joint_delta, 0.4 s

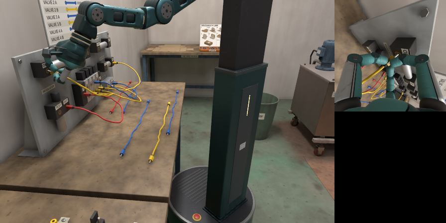R joints -95 59 38 -6 -66 94, 140 689 1091, 68 40 -61, 73 -33 60, 10, tips 0 -15 136, 7 4 132, -14 8 136. Torso joints 786. Base. Camera -690 864 1290, 71 -56 -42, -62 -78 -2

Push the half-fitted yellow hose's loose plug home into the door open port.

R500501498500501500490t500505497i503498501m503495497
